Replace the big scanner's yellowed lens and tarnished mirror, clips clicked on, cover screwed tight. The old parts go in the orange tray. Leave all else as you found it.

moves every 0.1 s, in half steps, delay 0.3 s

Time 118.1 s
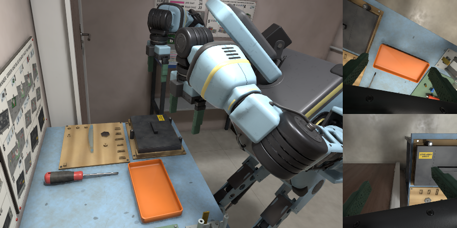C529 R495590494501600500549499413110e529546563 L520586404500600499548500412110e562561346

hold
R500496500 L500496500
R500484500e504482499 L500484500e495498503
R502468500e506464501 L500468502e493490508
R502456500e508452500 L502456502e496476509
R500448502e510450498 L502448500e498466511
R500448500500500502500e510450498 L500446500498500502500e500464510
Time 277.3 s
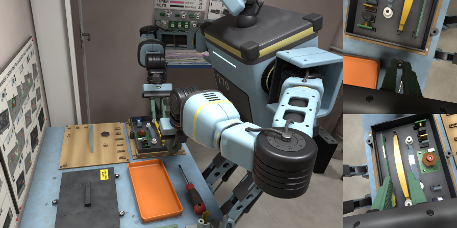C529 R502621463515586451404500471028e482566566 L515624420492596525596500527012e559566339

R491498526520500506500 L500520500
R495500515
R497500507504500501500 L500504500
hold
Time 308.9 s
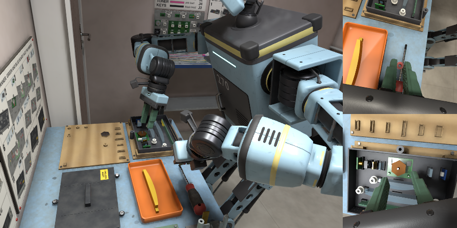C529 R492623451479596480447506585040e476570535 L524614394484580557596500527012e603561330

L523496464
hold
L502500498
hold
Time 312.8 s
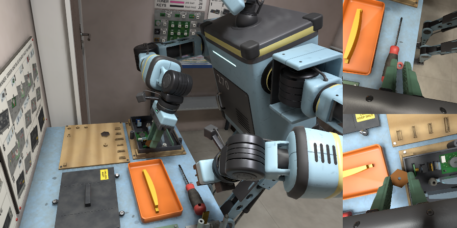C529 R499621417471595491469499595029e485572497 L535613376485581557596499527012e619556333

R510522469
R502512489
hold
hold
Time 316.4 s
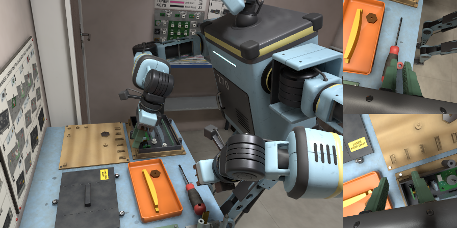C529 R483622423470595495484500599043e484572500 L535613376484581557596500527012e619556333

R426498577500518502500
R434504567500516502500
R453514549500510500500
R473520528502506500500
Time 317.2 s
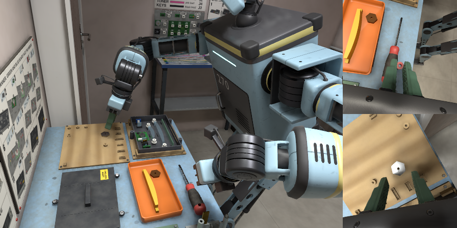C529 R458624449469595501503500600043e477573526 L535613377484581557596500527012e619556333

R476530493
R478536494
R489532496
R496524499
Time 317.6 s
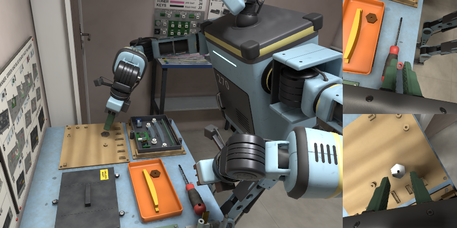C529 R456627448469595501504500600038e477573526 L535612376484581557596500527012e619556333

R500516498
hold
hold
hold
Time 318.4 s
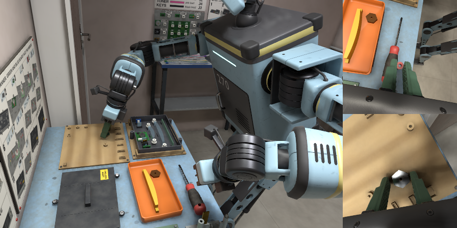C529 R454633447469595501503500600037e478577524 L535613376484581557596500527012e619556333

hold
hold
R500476500
R506450501
R529440500500494500500
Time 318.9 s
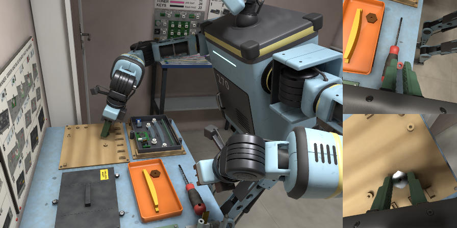C529 R454633448469595501502500600028e478577524 L535613376484581557596500527012e619556333

R557448500500486500500
R582468501500478500500
R601490503500472500500e498496511
R611502503502470500500e501502504
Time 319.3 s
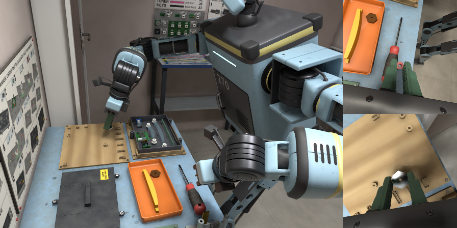C529 R458624448469595500499500600028e477573525 L535613376484581557596500527012e619556333

R607504502502472500500e503506493
R582518499500478498500
R551530499500486498500
R520522500
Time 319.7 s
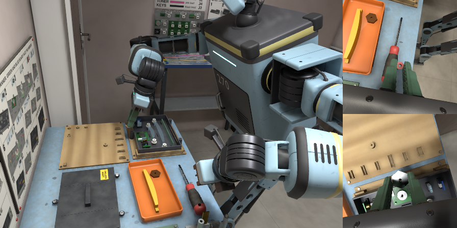C529 R479621448469595493479500598028e477572527 L535612376484581557596500527012e619556333

R506508501
hold
R500500500
hold
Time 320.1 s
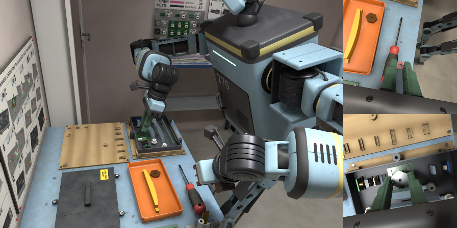C529 R489625448471595491471500596028e477575526 L535613376485581557596499527012e619556333

R498504498
R496508499
R496512499
R498512500
R498512500
R500512500
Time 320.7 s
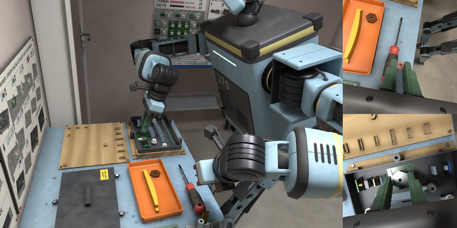C529 R489626448471595491471501596028e478576526 L535613376484581557596500527012e619556333

R500512500
R502514500
R500498500
hold
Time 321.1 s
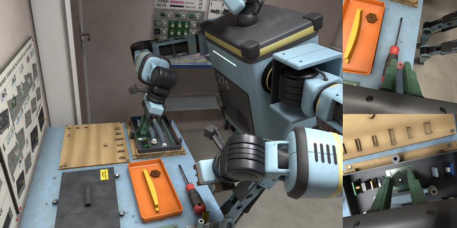C529 R488628448470595491471500596028e478577527 L535612376484581557596500527012e619556333

R500496500
hold
hold
hold
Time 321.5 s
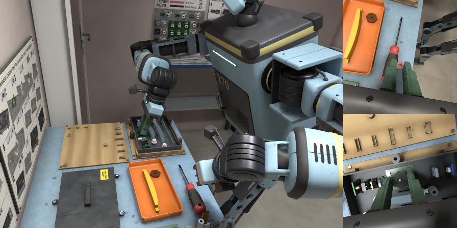C529 R488628448471595491471500596028e478577527 L535613376485581557596499527012e619556333

hold
R500502500
R500506500
R502506500
R502508500
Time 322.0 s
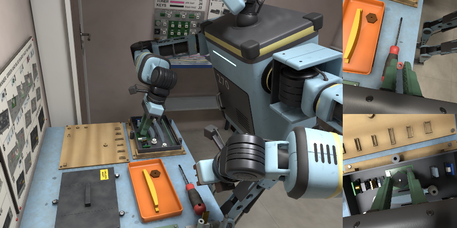C529 R488628448471595491471500596028e478577527 L535613376484581557596500527012e619556333

R502506500502500500500
hold
hold
R500504500
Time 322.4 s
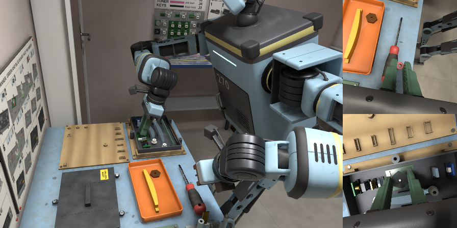C529 R488629448470595490471500596028e478577527 L535612376484581557596500527012e619556333

R500506500
hold
R500506500
R500506500
R500506500
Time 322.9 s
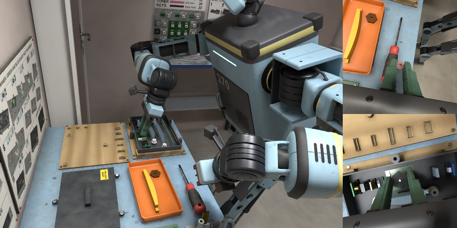C529 R488629448470595491471500596028e478577526 L535613376484581557596500527012e619556333

R500506500
R500508500
R500506500
hold
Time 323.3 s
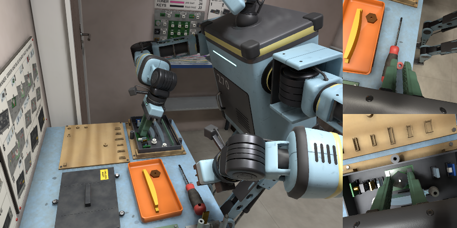C529 R488630448470595491471500596028e478578526 L535612376484581557596500527012e619556333

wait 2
R500504500
hold
R500504502
hold
R502504502
R504506499
R502506498
hold
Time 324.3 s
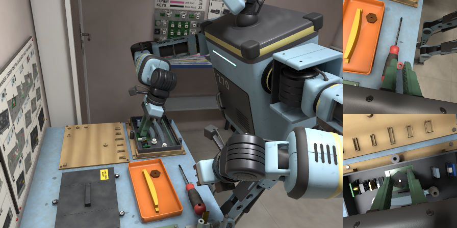C529 R488630448470595491471500596028e478578527 L535613376484581557596500527012e619556333

R502504498
R499504496
R497504496
R498504498
hold
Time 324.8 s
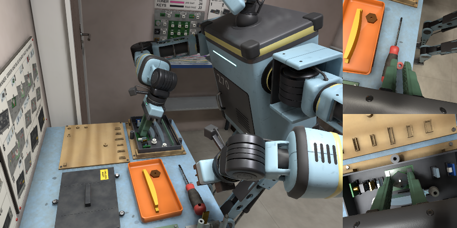C529 R488630448470595492471499596028e478578526 L535613377484581557596500527012e619556333

R496504501
hold
R498504502
R499506504
R501506504
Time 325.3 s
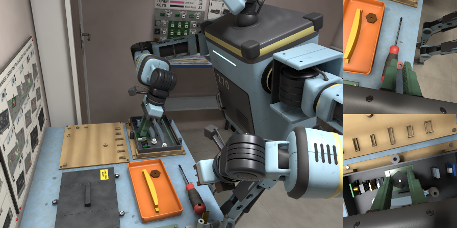C529 R488630448471595491471500596028e478578526 L535612376484581557596500527012e619556333

R503504505
R505506503
hold
R506506501
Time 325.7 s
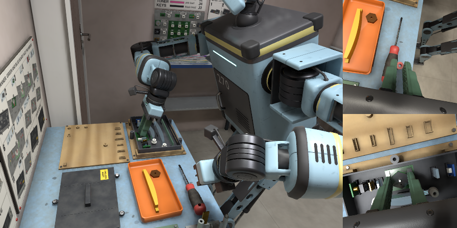C529 R488630448470595491471500596028e478578527 L535613376484581557596500527012e619556333

R508506498
R507504496
R507504494
R509506494
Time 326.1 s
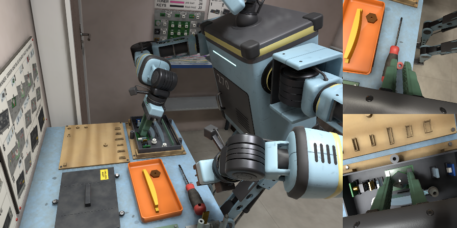C529 R488630449470595491471500596028e478578527 L535613376484581557596500527012e619556333

R509504492
R507504492
R505504493
R503504493
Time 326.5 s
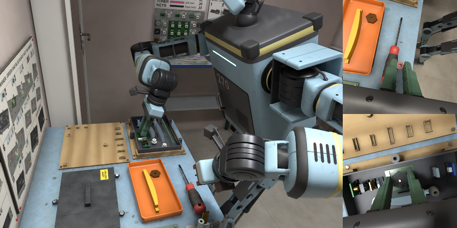C529 R488630448469595492471499596028e478578526 L535612377485581557596500527012e619556333

R501504496
R500504498
R500504500498500500500
R500504502498502500500
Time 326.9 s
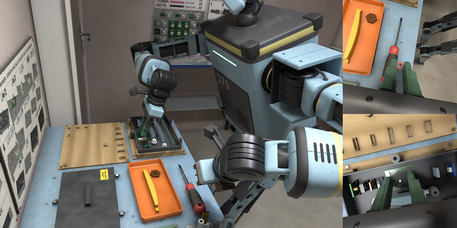C529 R488630448470595492471499596028e478578525 L535612377484581557596500527012e619556333

R498504502
hold
R498504502
hold
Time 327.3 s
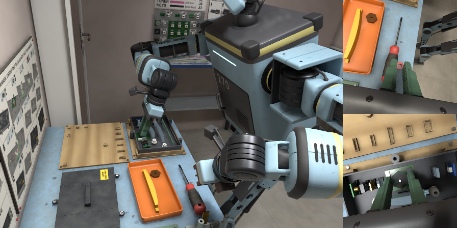C529 R488630448470595491472500596028e478578526 L535612376484581557596500527012e619556333

R496506501
hold
R494504501
R494504501
R492504502
R492504502
hold
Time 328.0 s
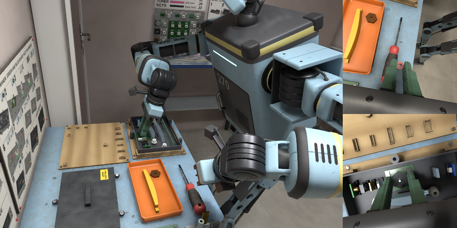C529 R488630448471595491472500596028e478578527 L535612376484581557596500527012e619556333

R491506504
R491506506
R489504506
R498500500500500500500
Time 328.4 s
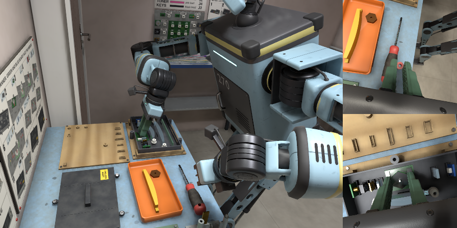C529 R488630448471595491472501596028e478578527 L535612376484581557596500527012e619556333

hold
hold
hold
hold
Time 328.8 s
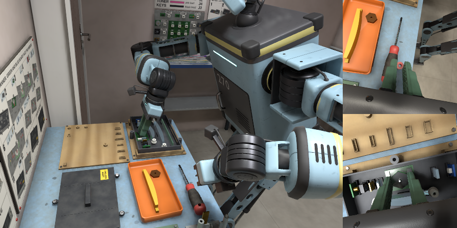C529 R488630448472595490471501596028e478578528 L535613376484581557596500527012e619556333

R498500500500500500514
R498500500500500500510
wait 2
R502490498 L494500509
R502462498 L480502531
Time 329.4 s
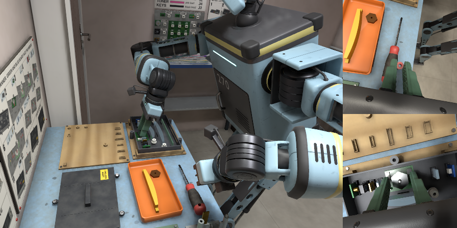C529 R487630449472595490471501596038e478578528 L535612376484581557596500527012e619556333

R505442503500490498500 L464502555
R509440514497468495500 L452504572
R515452523494444493500 L446504583
R518472529491428494500 L445504587
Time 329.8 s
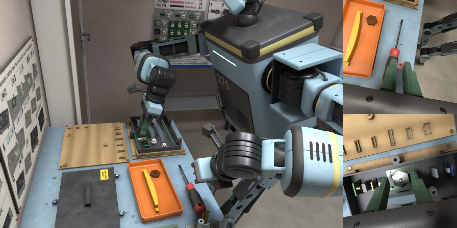C529 R488626448471595490471501596038e478576527 L533613379484581557596500527012e617557332

R521486530485422495500 L444502585
R523492532481420498500e512500598 L444502585e399518505
R521490530478420503500 L444504585e396514512
R521490530475422507500 L444504583e398516519
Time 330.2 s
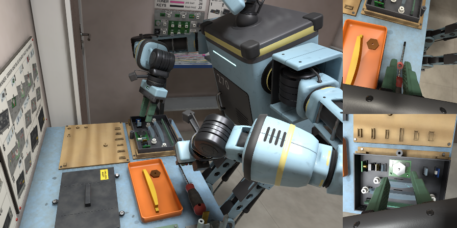C529 R490616452481596478439506579038e477572538 L522613396485581557596499527012e600562330

R523488532472422512500 L442504586e394518529
R521488532467424517500 L442502586e397514534
R519488531467432517500 L444504585e400512541
R516490525471446516500 L444504585e406512546
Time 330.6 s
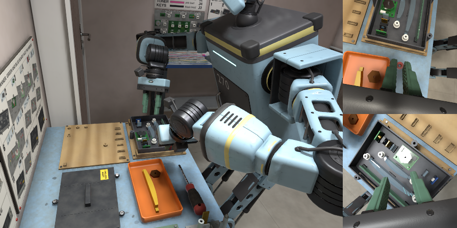C529 R495614459500590457406514530038e480572558 L510614414485581557596499527012e577566332

R512492516478462513500 L444504585e409510554
R506498509489482506500 L444504583e414508559
L450506574
L468520552
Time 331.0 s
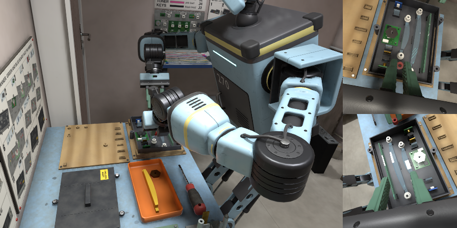C529 R499611465515579441402503480038e488573575 L498615433485581557596499527012e556569341

L483524528
L494516509
hold
hold
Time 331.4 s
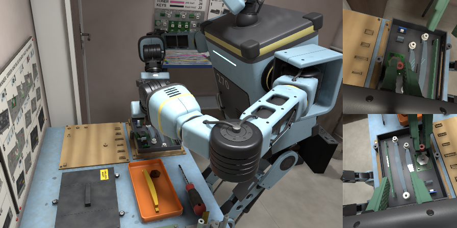C529 R500611467518577438404500472038e490573578 L488617449485581557596499527012e540571353

hold
R500500500500498500500 L498516498
L498532498
R500500500500500500500 L498532500
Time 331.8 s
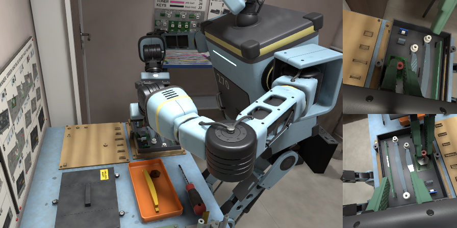C529 R500611467518577438404500472038e490573578 L488619450484581557596500527012e539572354

L498522500
L500516500
L500514500
L500512500
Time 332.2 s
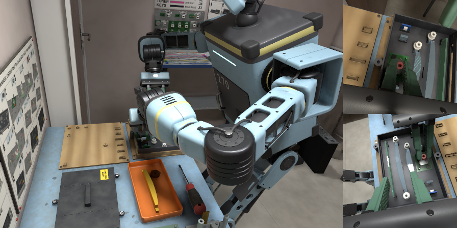C529 R500611467518577439404500472038e490574578 L487624450484581557596500527012e540575355

L500510500
hold
hold
L500500500500500500500
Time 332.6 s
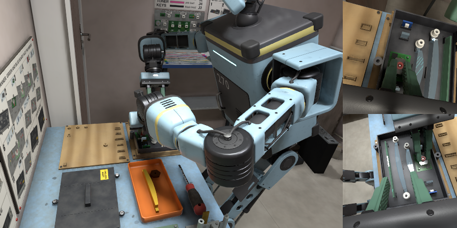C529 R500611467518577439404500472038e490573578 L487627450484581557596500527012e540576355

hold
hold
hold
R488484513497482515500 L500500500500500500514
R473468528496462529500 L500496500500500500512
